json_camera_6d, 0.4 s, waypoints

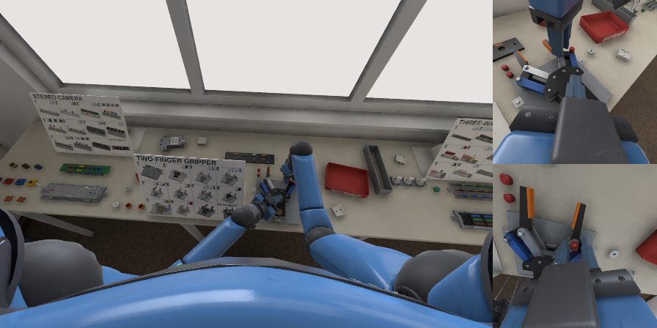R 196 68 916, 0 52 86, 93 -31 18, 26. L 136 145 841, 68 -19 71, 62 67 -41, 0. Base. Camera 886, 0 -52 -86
{"right": {"position": [0.196, 0.068, 0.916], "rotation": [-0.358, -0.800, 0.482, 0.934, -0.307, 0.184], "gripper": 0.026}, "left": {"position": [0.136, 0.145, 0.841], "rotation": [0.403, -0.714, -0.573, 0.616, 0.674, -0.407], "gripper": 0.000}, "base": [0.000, 0.000, 0.000]}

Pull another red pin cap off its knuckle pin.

{"right": {"position": [0.196, 0.068, 0.918], "rotation": [-0.350, -0.802, 0.484, 0.937, -0.300, 0.180], "gripper": 0.009}, "left": {"position": [0.135, 0.149, 0.849], "rotation": [0.418, -0.718, -0.557, 0.615, 0.674, -0.408], "gripper": 0.000}, "base": [0.000, 0.000, 0.000]}
